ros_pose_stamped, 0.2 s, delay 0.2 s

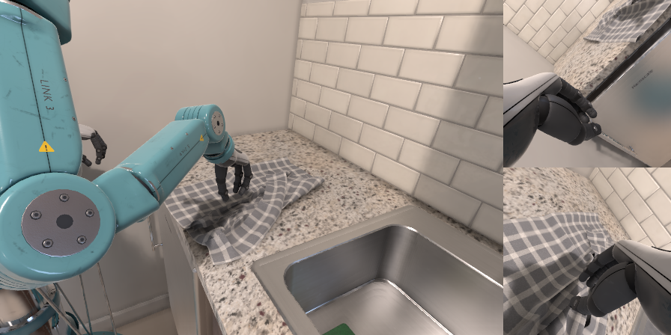R 270 -424 976, 0 0 -100, 94 -34 0, 27, tips 16 25 125, 21 66 126, 4 68 125. L 308 31 956, 12 -13 -98, -66 73 -18, 10, tips 15 -34 124, 21 -59 125, 4 -60 125. Camera -243 -619 1324, 85 25 -46, 30 -95 5
right_pose: {position: {x: 0.2697, y: -0.4243, z: 0.9757}, orientation: {x: 0.817, y: 0.576, z: -0.001, w: 0.000}}
right_gripper: {position: 0.0269}
right_thumb: {thumb_x: 0.0156, thumb_y: 0.0253, thumb_z: 0.1248}
right_index: {index_x: 0.0210, index_y: 0.0665, index_z: 0.1259}
right_middle: {middle_x: 0.0042, middle_y: 0.0680, middle_z: 0.1254}
left_pose: {position: {x: 0.3078, y: 0.0314, z: 0.9556}, orientation: {x: -0.357, y: 0.930, z: -0.083, w: 0.031}}
left_gripper: {position: 0.0098}
left_thumb: {thumb_x: 0.0151, thumb_y: -0.0344, thumb_z: 0.1242}
left_index: {index_x: 0.0208, index_y: -0.0589, index_z: 0.1254}
left_middle: {middle_x: 0.0042, middle_y: -0.0595, middle_z: 0.1249}

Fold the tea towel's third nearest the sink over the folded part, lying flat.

right_pose: {position: {x: 0.2315, y: -0.4267, z: 0.9744}, orientation: {x: 0.722, y: 0.692, z: -0.002, w: 0.001}}
right_gripper: {position: 0.0152}
right_thumb: {thumb_x: 0.0156, thumb_y: 0.0305, thumb_z: 0.1233}
right_index: {index_x: 0.0210, index_y: 0.0613, index_z: 0.1243}
right_middle: {middle_x: 0.0043, middle_y: 0.0645, middle_z: 0.1245}
left_pose: {position: {x: 0.3080, y: 0.0313, z: 0.9559}, orientation: {x: -0.357, y: 0.930, z: -0.083, w: 0.031}}
left_gripper: {position: 0.0099}
left_thumb: {thumb_x: 0.0152, thumb_y: -0.0345, thumb_z: 0.1242}
left_index: {index_x: 0.0210, index_y: -0.0587, index_z: 0.1252}
left_middle: {middle_x: 0.0043, middle_y: -0.0597, middle_z: 0.1250}
